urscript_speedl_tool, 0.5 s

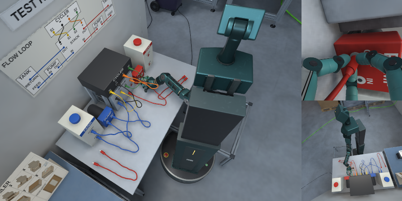R -160 1198 889, -82 29 50, 13 -74 65, 10, tips 0 -11 150, 14 8 150, -11 6 149. Base. Camera 2055, -6 86 50, 100 6 0

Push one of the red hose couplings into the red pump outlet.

speedl(in_tool([0.003, 0.002, 0.003, 0.00, 0.00, 0.00]), a=5)
rq_move(226)
set_thumb([0.000, 0.000, 0.000])
set_index([0.000, 0.000, 0.000])
set_middle([0.000, 0.000, 0.000])
set_base([0.000, 0.000, 0.000])
